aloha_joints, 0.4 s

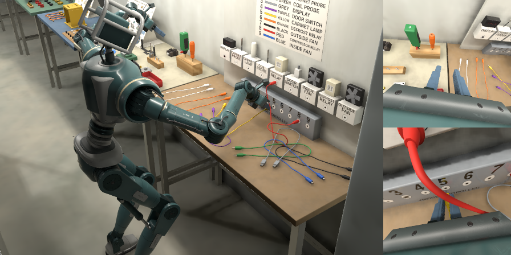R joints 59 38 -54 83 -144 64 39, 679 -252 70, 72 0 -69, 0 -100 0, 12. L joints 135 86 -104 113 -88 73 18, 468 388 303, 70 -14 -70, -20 -98 0, 30. Torso joints 329. Base. Camera -488 -1530 1021, 43 74 -53, 85 -52 -4
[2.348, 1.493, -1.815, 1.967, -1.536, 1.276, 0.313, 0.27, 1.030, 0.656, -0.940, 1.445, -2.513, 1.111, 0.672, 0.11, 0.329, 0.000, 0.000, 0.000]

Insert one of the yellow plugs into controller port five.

[2.347, 1.493, -1.816, 1.966, -1.536, 1.275, 0.312, 0.27, 1.058, 0.614, -0.945, 1.359, -2.507, 1.089, 0.638, 0.00, 0.329, 0.000, 0.000, 0.000]
